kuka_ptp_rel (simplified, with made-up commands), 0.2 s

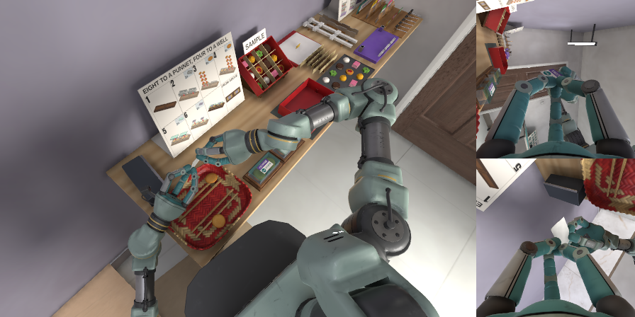R joints 92 59 -92 141 -147 52 120, 463 -96 248, 58 63 -52, -79 60 -16, 3, tips 0 2 144, -12 6 140, -8 -11 145. L joints 16 15 -29 109 -71 37 -57, 461 -52 214, 30 -87 40, 42 49 76, 0, tips 0 8 145, 6 -3 144, -6 -3 145. Torso joints 300. Base. Camera 109 100 873, 38 -37 -85, -63 -77 5

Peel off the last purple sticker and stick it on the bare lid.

R: GRIP(0.3)
R: SET_thumb({thumb_x 0.0, thumb_y -3.4, thumb_z 1.6})
R: SET_index({index_x 2.6, index_y 1.6, index_z 2.1})
R: SET_middle({middle_x -3.4, middle_y 2.5, middle_z 3.0})
